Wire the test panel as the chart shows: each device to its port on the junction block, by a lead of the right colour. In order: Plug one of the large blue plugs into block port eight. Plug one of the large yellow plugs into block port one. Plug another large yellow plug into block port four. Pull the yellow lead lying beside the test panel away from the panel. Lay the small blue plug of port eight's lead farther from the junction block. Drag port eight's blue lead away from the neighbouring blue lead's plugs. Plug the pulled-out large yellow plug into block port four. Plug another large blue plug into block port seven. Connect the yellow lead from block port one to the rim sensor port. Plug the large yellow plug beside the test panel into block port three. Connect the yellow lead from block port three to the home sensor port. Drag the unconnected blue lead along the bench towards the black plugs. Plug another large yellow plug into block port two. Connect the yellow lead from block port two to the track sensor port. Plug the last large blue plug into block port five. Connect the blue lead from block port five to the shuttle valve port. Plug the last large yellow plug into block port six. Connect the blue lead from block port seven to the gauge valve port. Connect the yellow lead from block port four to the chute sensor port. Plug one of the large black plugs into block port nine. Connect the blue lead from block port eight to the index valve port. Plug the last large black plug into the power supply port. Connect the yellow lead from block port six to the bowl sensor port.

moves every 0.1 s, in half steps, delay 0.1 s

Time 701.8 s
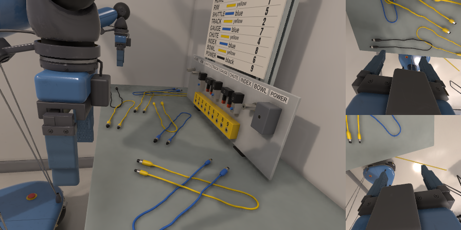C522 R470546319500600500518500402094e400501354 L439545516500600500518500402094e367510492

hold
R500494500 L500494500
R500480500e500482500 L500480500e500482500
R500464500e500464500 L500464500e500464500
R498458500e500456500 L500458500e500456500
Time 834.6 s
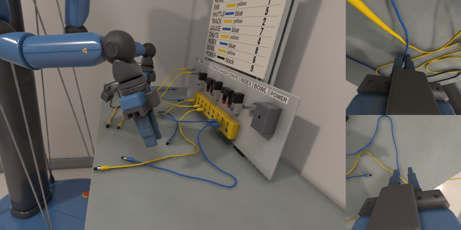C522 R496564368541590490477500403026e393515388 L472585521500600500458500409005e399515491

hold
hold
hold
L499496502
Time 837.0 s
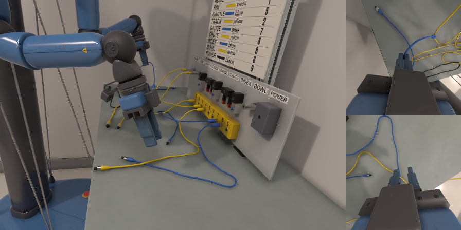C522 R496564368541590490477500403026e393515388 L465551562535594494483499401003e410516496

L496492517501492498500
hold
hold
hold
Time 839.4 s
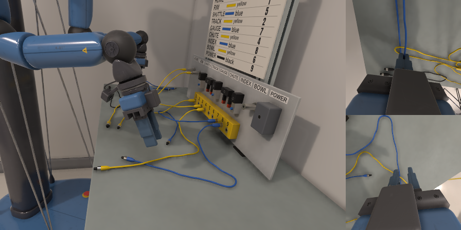C522 R496564368541590490477500403026e393515388 L457574546496600499531500405003e403515489

L493546489496496509500
L498538490497496507500
L499524494499498504500
L500512498500500502516
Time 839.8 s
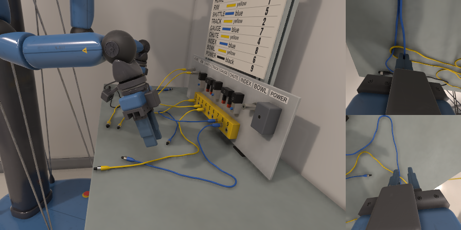C522 R496564368541590490477500403026e393515388 L456584544489599496534500406003e405516491

hold
hold
hold
hold
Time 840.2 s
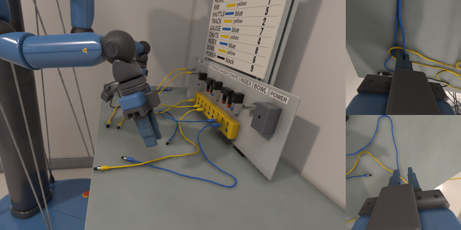C522 R496564368541590490477500403026e393515388 L456585544489599496534500406007e405516491

hold
L500498500
L500490500
L500476500
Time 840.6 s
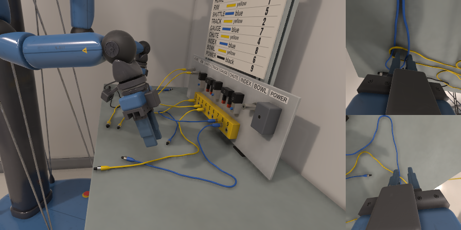C522 R496564368541590490477500403026e393515388 L456584544489599496534500406019e405516491

L502452500
L506432501501500496500
L517424504505498487500
L527428508508498480500
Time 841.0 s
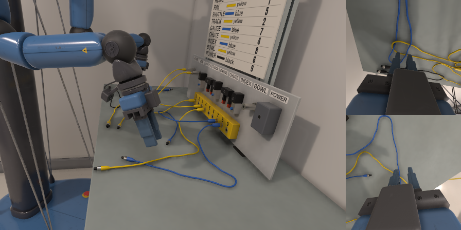C522 R496564368541590490477500403026e393515388 L457573544492600497534500406019e404516490

L524448507504500483500
L515470505504500489500
L509488502
L502496500500500498500
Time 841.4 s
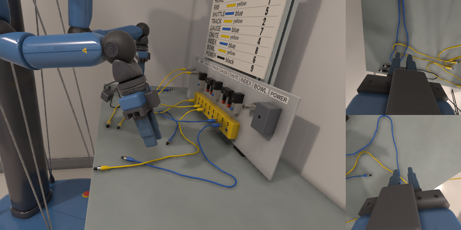C522 R496564368541590490477500403026e393515388 L461563545503600501535500406019e403515489

hold
L500500500
hold
B498506508
B494516523
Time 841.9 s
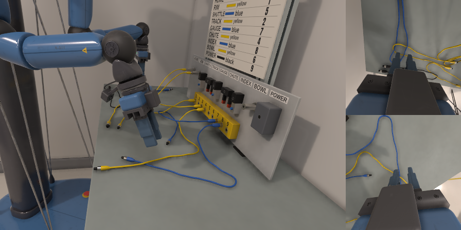C522 R496564368541590490477500403026e393515388 L461563545503600501535500406019e403515489

B489525537
B485531547
B484535552
B485534551
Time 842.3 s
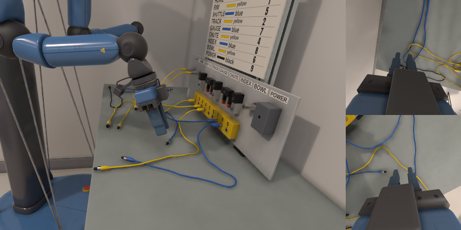C522 R502564396542591496489500401026e398515406 L446563567503600502546500411019e394515507

B487529544
B490520532
B496510516
hold
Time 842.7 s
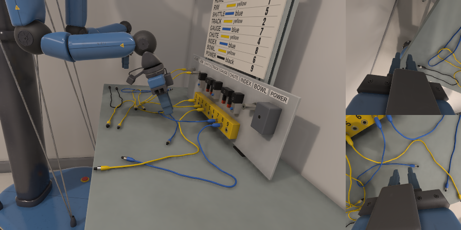C522 R504564423543590499500499400026e400515417 L429563587503600501556499417019e386515518

hold
hold
hold
hold
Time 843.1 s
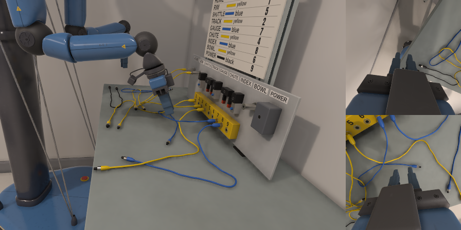C522 R505564422542591501501500400026e400515418 L429563586503600502556500417019e386515518

hold
hold
hold
R500496498500502500500 L505498495500502500500
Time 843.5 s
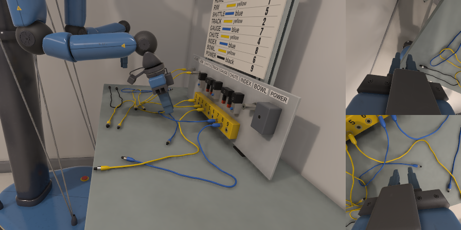C522 R504564423543590500501500400026e400515418 L429563587503600502556500417019e386515518

R495486503500504500500 L510496489500506500505
R483464514502512501500 L526490478500514498500
R471440523502520501500 L540484462501524498500
R464426529503526503500 L549480447501532496500
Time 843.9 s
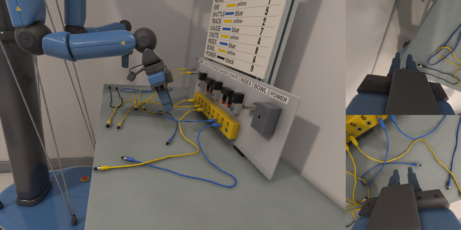C522 R503560424542591499496501400026e399516418 L432562584504600501552499414020e385515518

R461422534505532505500 L553478438501536496500
R460430542505534505500 L552476432501536494500
R459444553507536504500 L549478429499536494500
R456464568507536504500 L547480428499536494500
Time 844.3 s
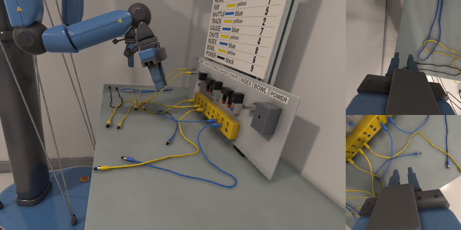C522 R494544432539592492474503404026e398516419 L443557571507600502528500404024e382515517

R453482581507534504500 L544482426500538492500
R453496589509530504500 L542484425500538490500
R452502593509528502500 L540484423500536490500
R454502595508528500500 L535484428498532492500
